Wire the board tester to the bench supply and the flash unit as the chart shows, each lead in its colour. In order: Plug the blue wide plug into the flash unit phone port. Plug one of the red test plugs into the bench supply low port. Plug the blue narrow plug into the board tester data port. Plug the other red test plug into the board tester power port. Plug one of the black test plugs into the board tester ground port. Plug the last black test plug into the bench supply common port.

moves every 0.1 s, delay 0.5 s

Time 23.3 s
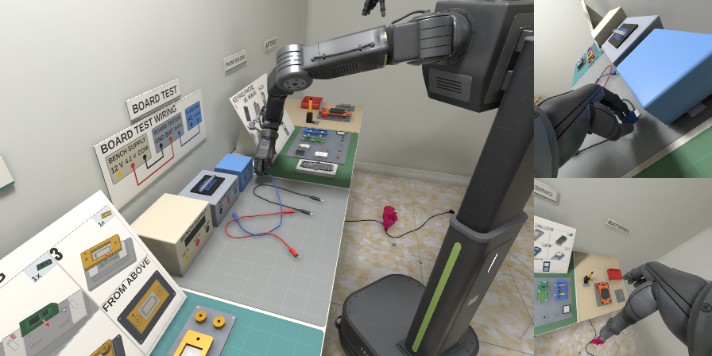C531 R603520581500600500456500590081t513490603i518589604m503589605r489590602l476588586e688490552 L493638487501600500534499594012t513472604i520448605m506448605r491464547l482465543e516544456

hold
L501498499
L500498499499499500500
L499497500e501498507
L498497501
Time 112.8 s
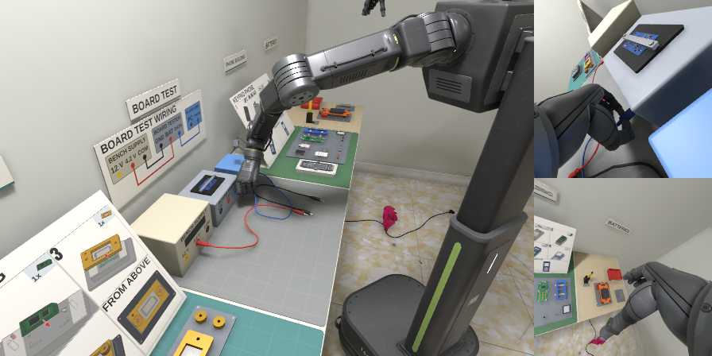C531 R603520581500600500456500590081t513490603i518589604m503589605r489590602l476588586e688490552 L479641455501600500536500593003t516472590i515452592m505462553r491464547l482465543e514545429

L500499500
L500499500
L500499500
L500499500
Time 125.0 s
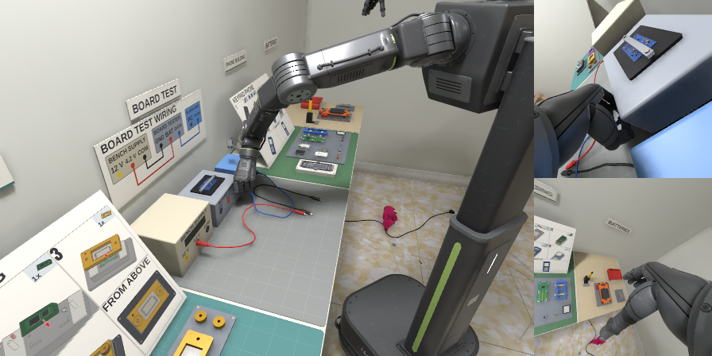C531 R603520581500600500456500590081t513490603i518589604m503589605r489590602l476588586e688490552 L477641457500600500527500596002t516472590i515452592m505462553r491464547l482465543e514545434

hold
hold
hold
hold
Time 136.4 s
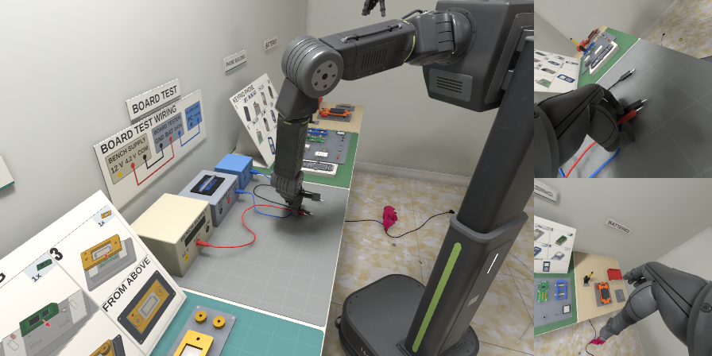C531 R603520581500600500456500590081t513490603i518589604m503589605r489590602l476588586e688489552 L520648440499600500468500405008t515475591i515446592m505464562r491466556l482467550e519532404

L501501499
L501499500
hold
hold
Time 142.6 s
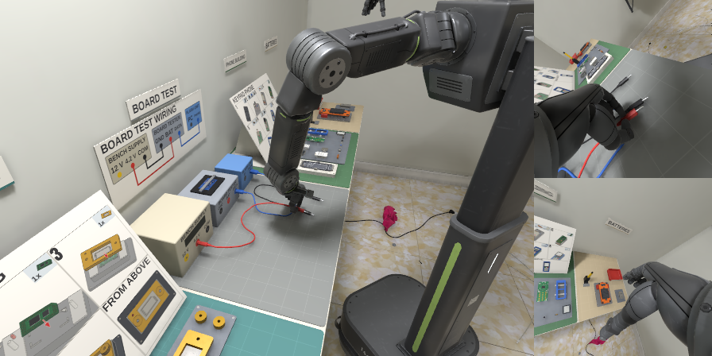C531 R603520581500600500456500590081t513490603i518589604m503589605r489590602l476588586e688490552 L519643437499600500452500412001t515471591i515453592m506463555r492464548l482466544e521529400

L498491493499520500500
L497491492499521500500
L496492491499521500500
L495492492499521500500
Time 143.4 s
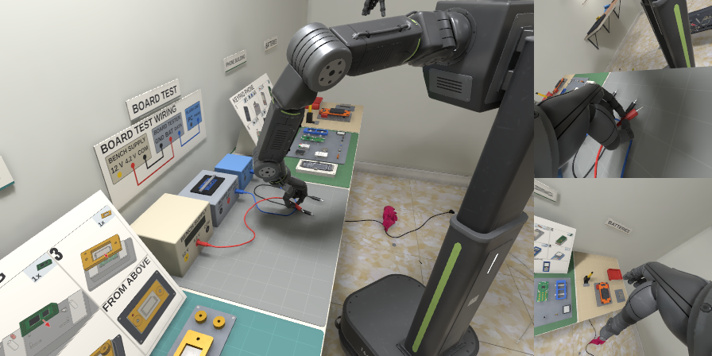C531 R603520581500600500456500590081t513490603i518589604m503589605r489590602l476588586e688490552 L518637433500600500418500443001t515471591i515453592m506463555r492464548l482466544e521527400

L490497494499523500500
L490498495499523500500t500496498m500500501r500500501l500500501
L489499496499523500500
L489500497499523500500
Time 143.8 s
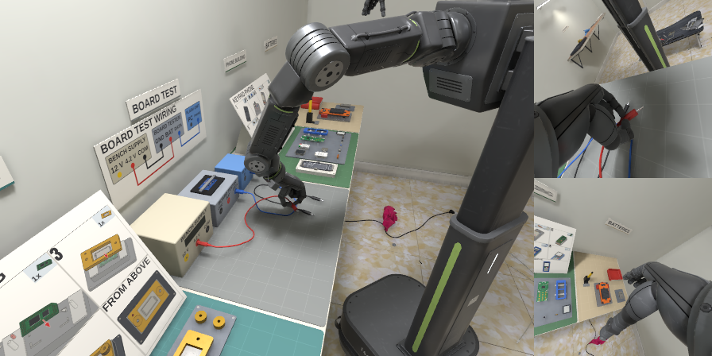C531 R603520581500600500456500590081t513490603i518589604m503589605r489590602l476588586e688490552 L515634431500600499406500466001t515471591i515453592m506463555r492464548l482466544e521528401

L489501498499524500500
L488501499499524500500t500495498i501504497m500500499r500500499l500500499
L488502500500524500500i501505497m500500498
L488502501500524501500t500494497i501506496r500500498
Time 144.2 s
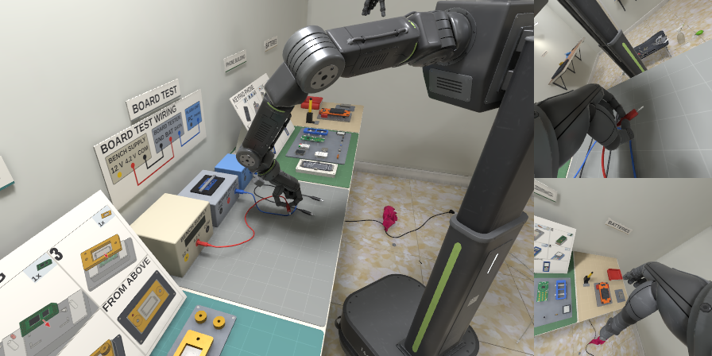C531 R603520581500600500456500590081t513490603i518589604m503589605r489590602l476588586e688490552 L511634429500600499400500493001t515471591i515453592m506463555r492464549l482466544e519529403

L489502503500524501500t500493497l500499499
L489502503499524501500t500492496i501507496
L490502503499524501500t500493497i501506497m500499499r500499499
L490502504499524501500t501492496i501507496
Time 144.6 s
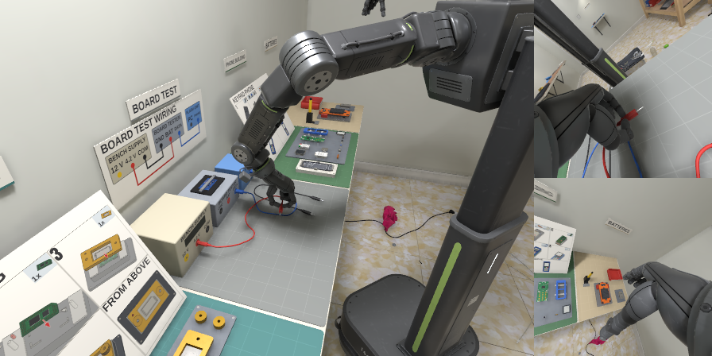C531 R603520581500600500456500590081t513490603i518589604m503589605r489590602l476588586e688490552 L507634428500600498402500522000t515471591i516453591m506463555r492464549l482466544e518532407

L490502504499524501500
L490503505500524501500t501493497i501507497
L490503505500523501500t501492496i501507496
L490503505500523501500
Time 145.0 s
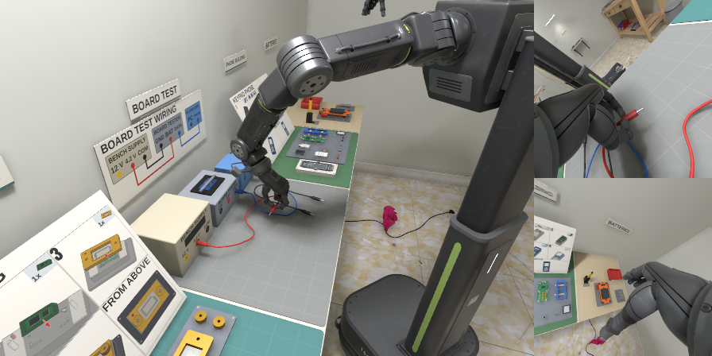C531 R603520581500600500456500590081t513490603i518589604m503589605r489590602l476588586e688490552 L503635429499600498412500548000t514471591i516454591m506463554r492464547l482465543e517534411

L490502505499523501500
L490502505499523501500t501494497i501505497
L491502505500523501500t501495498
L491503505500522501500t501496498i501503498m500501501r500501501
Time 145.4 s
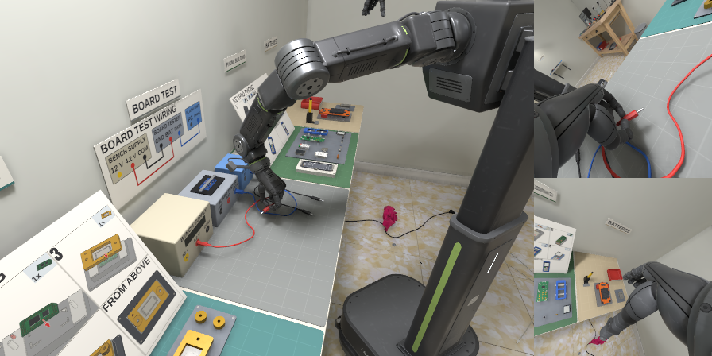C531 R603520581500600500456500590081t513490603i518589604m503589605r489590602l476588586e688489552 L499636431498600498430500571001t514471591i515454592m506462553r492464547l482465543e516536414

L491502504500522501500m500501502l500501501
L491502505500521501500
L492502505500521501500r500500501
L492502505500521501500
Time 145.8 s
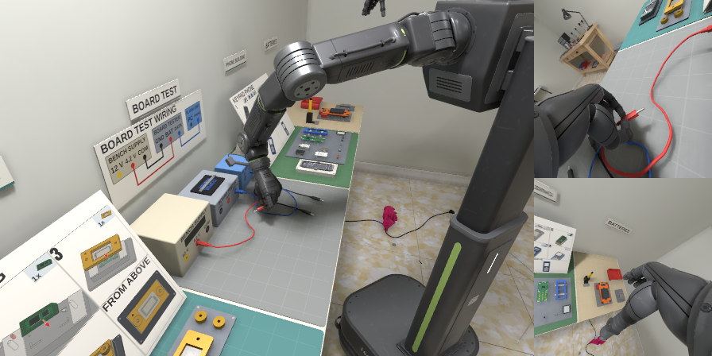C531 R603520581500600500456500590081t513490603i518589604m503589605r489590602l476588586e688489552 L495638433497600498452500588001t514471591i516454592m506462553r492464547l482465543e515537417

L492501505500521501500
L492501504500520501500
L493501504500519501500
L493501504500519501500
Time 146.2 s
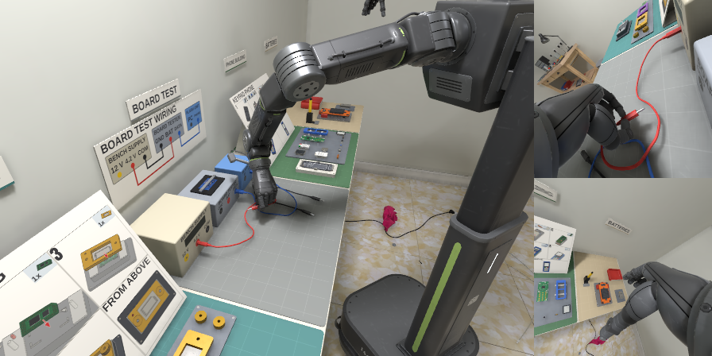C531 R603520581500600500456500590081t513490603i518589604m503589605r489590602l476588586e688489552 L491639434496600499476500597000t515471590i516453591m506463554r492465548l481466544e515538419

L493501504500518500500
L493500504500517500500
L493500504500516501500
L493500503500515501500
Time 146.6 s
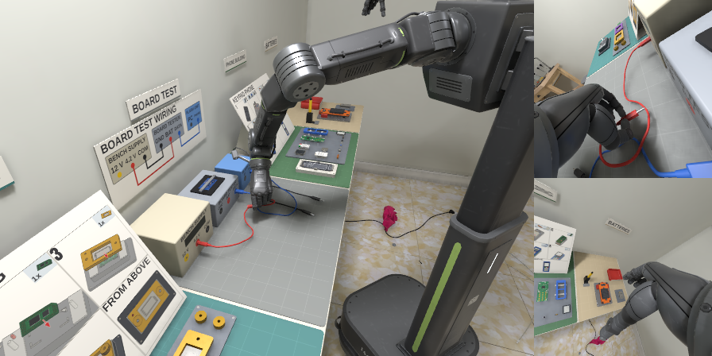C531 R603520581500600500456500590081t513490603i518589604m503589605r489590602l476588586e688489552 L488640436495600500500500600000t515471590i516454591m506463555r492464549l481466544e515538419

L493500503500512501500
L494500503
L494499503
L495499503
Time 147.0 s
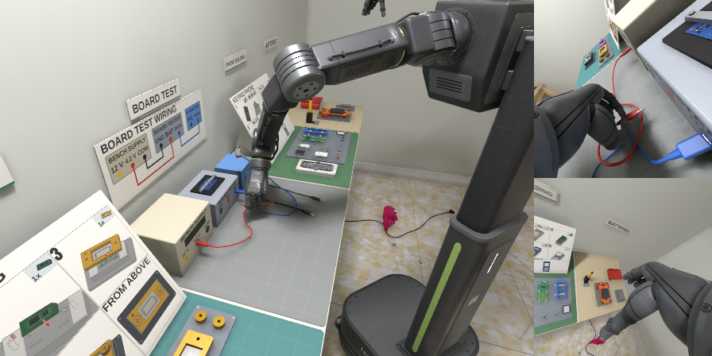C531 R603520581500600500456500590081t513490603i518589604m503589605r489590602l476588586e688489552 L485640438496600501521500598000t515471590i516454591m506463555r492464549l481466544e515539419

L495499502
L495499502
L495499501
L496499501
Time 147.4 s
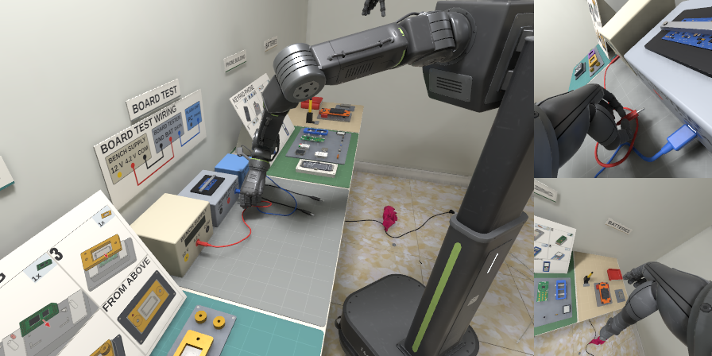C531 R603520581500600500456500590081t513490603i518589604m503589605r489590602l476588586e688489552 L482641439495600502534500594000t515471590i516454591m506463555r492464549l481466544e515539419

L497499501
hold
hold
hold
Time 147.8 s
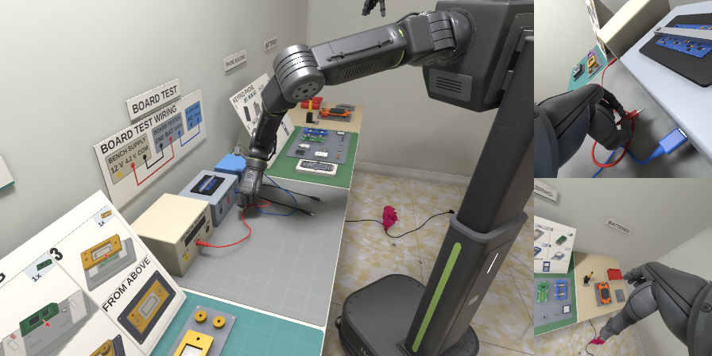C531 R603520581500600500456500590081t513490603i518589604m503589605r489590602l476588586e688489552 L480641440495600502534500594000t515471590i516454591m506463555r492464549l481466544e515539420

hold
hold
hold
L501499499501500501500
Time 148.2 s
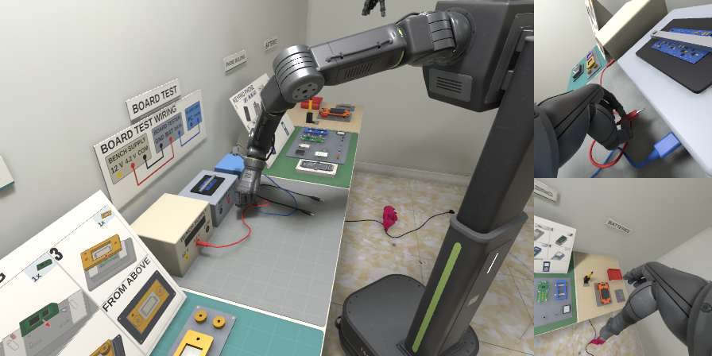C531 R603520581500600500456500590081t513490603i518589604m503589605r489590602l476588586e688489552 L479641441495600502534500594000t515471590i516454591m506463555r492464549l481466544e515540421

L501499500501499502500
L501499500501499504500
L501499500501499505500
L501499500502498505500
L500498499502498506500
L500498499502498506500
L500498499502498506500
L500499500502499505500
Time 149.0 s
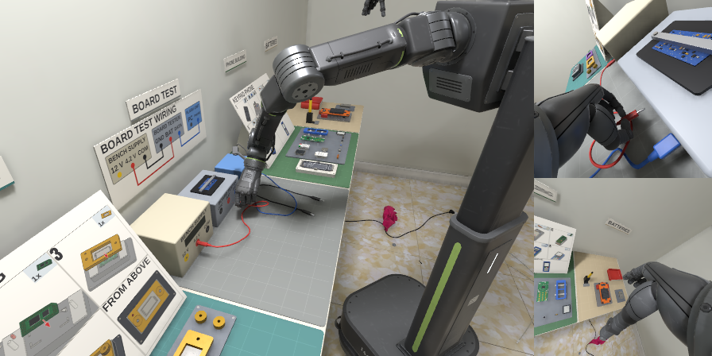C531 R603520581500600500456500590081t513490603i518589604m503589605r489590602l476588586e688489552 L479641441493600503533500594000t515471590i516454591m506463555r492464549l481466544e515539421

L500499500501499504500
L500499500
hold
hold
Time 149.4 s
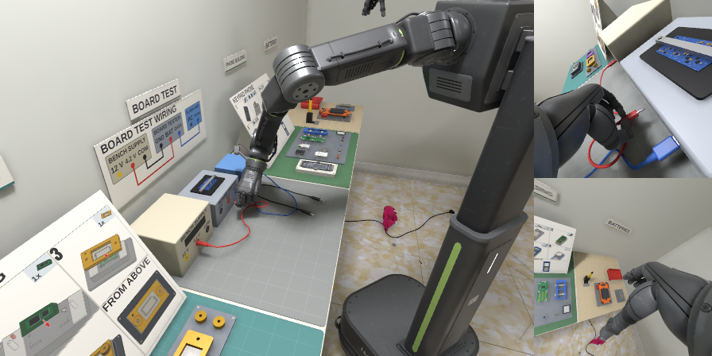C531 R603520581500600500456500590081t513490603i518589604m503589605r489590602l476588586e688489552 L478640441486599505531500595000t515471590i516454591m506463555r492464549l481466544e515539420

hold
hold
hold
hold
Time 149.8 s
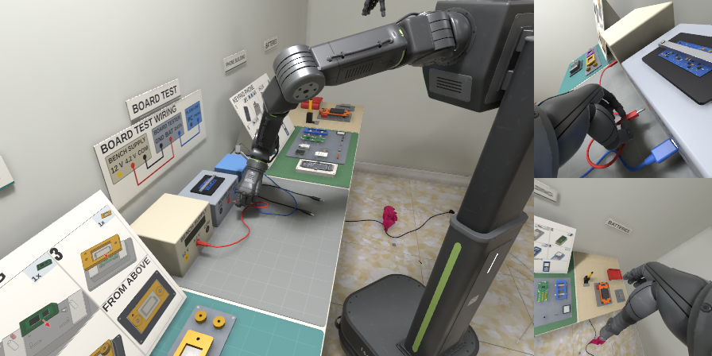C531 R603520581500600500456500590081t513490603i518589604m503589605r489590602l476588586e688489552 L478640441481598506530500595000t515471590i516454591m506463555r492464549l481466544e515539420

hold
hold
L500499500
hold
L500499500
L500499501
L499499501
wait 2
L500498500
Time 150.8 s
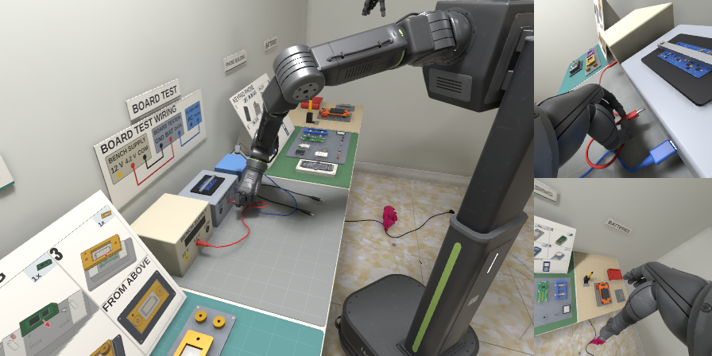C531 R603520581500600500456500590081t513490603i518589604m503589605r489590602l476588586e688489552 L477640441481598506530500595000t515471590i516454591m506463555r492464549l481466544e515539420

L500498500
hold
L500499500
hold
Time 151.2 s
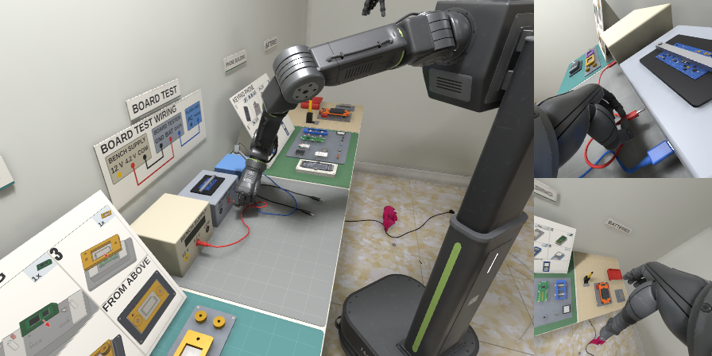C531 R603520581500600500456500590081t513490603i518589604m503589605r489590602l476588586e688489552 L476640441481598506530500595000t515471590i516454591m506463555r492464549l481466544e515540420

L500499501
L500499500
L499499500
hold
L500499500
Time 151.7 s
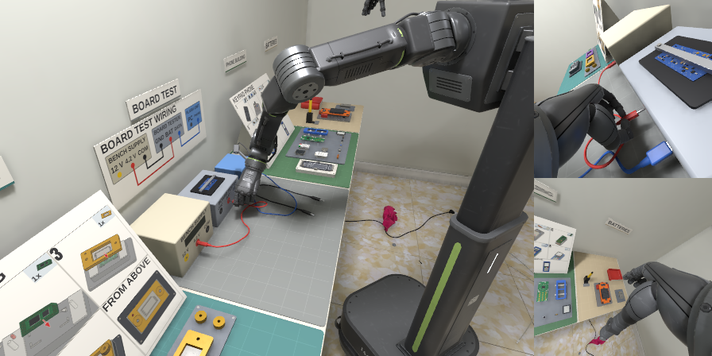C531 R603520581500600500456500590081t513490603i518589604m503589605r489590602l476588586e688489552 L476640441481598506530500595000t515471590i516454591m506463555r492464549l481466544e515540420

L500499500
hold
L499499500
hold
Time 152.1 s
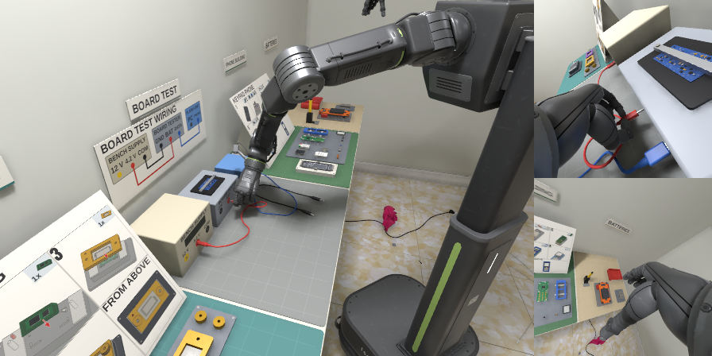C531 R603520581500600500456500590081t513490603i518589604m503589605r489590602l476588586e688489552 L476640442481598506530500595000t515471590i516454591m506463555r492464549l481466544e515540421

L500499501
L500499501
Lt502495498
L499499500t502496498i500503499
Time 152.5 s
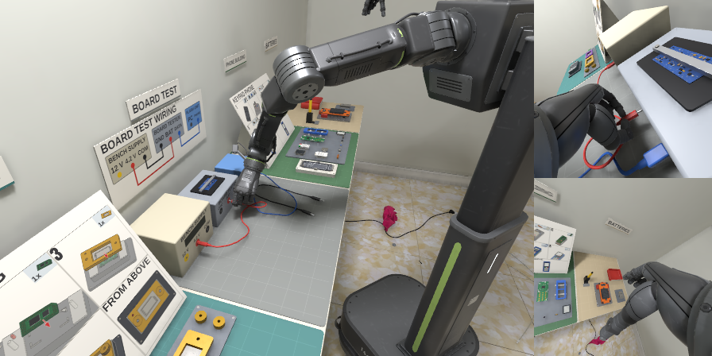C531 R603520581500600500456500590081t513490603i518589604m503589605r489590602l476588586e688489552 L475640442481598506530500595000t515471590i516454591m506463555r492464549l481466544e515540421

Lt500497499i500503499
L500499500
L500499500t499499500m500500501
Li500502500l501500501
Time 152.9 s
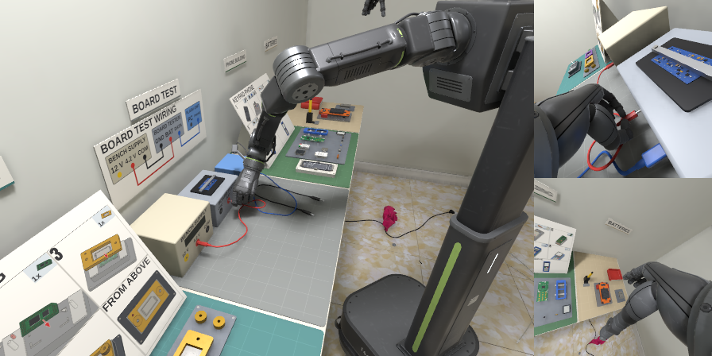C531 R603520581500600500456500590081t513490603i518589604m503589605r489590602l476588586e688489552 L475640442481598506530500595000t514471590i516453591m506463555r492464549l481466544e515540421

L500499500
L500499500
L500499501t500498499i500502499
L500499501t500497499i500503499m500500499l500500499
L501499499t500496499r499500499
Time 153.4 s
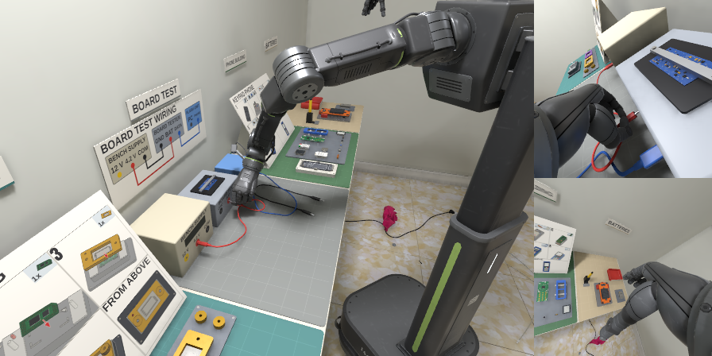C531 R603520581500600500456500590081t513490603i518589604m503589605r489590602l476588586e688489552 L474640442481598506530500595000t515467589i516456590m506463555r492464549l481466544e515540421

L502499499i501503499m500500498l500499499
Ll500499499
Lt501496498i501504498r500499499
hold
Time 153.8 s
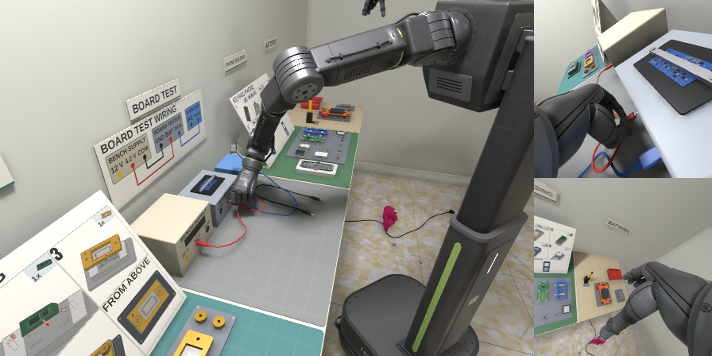C531 R603520581500600500456500590081t513490603i518589604m503589605r489590602l476588586e688489552 L474640442481598506530500595000t515467589i516457590m506463555r492464549l482466545e515540422

Li500503498
Lt500501500i499498500m500500502r500500501l500500501
Lt500508502i499490501m500500505r500502505l501502504
Lt500511501i498486501m499499507r500502507l501502506
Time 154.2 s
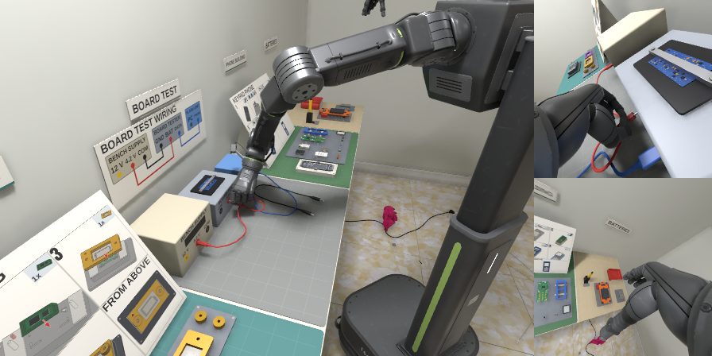C531 R603520581500600500456500590081t513490603i518589604m503589605r489590602l476588586e688489552 L474640442481598506530500595000t515466590i517458591m506463554r491464548l482465544e515540421

Lt499511502m499500505r500501504l500501503
Lt500506500m500500504r500500502l500500501
Lm500501503r500500502l500500502
Ll500500501
Ll500500501
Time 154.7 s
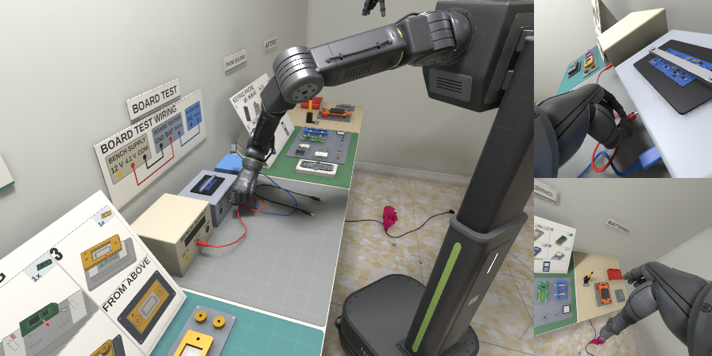C531 R603520581500600500456500590081t513490603i518589604m503589605r489590602l476588586e688489552 L474640442481598506530500595000t515470591i516452591m506463557r491465550l482466546e515540421

Ll500500501
hold
Lr500501500
hold
hold
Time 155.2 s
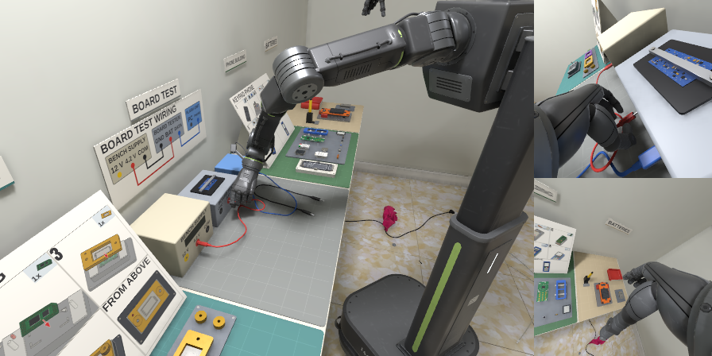C531 R603520581500600500456500590081t513490603i518589604m503589605r489590602l476588586e688489552 L474640442481598506530500595012t515478591i514443592m505464563r491466555l482467549e515540421

hold
L501500499500500501500
L502501499501501502500
L502502499
L503503499501501502500
L503503499501501503500
L502503499501501504500
L502503499501502503500
L502503499501501503500
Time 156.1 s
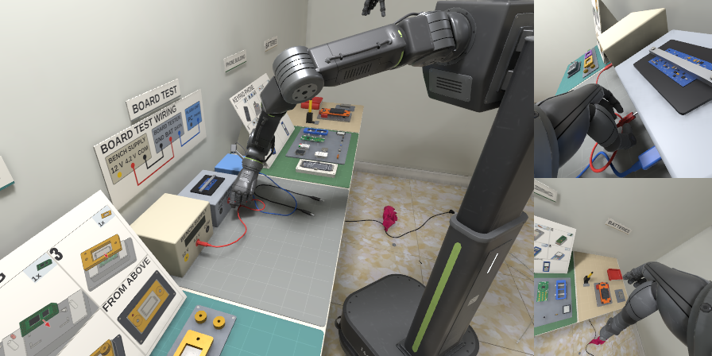C531 R603520581500600500456500590081t513490603i518589604m503589605r489590602l476588586e688489552 L474640442480598506530500595012t515478591i514443592m505464563r491467555l482467550e515540421

L503503499501501503500
hold
L502501500
hold
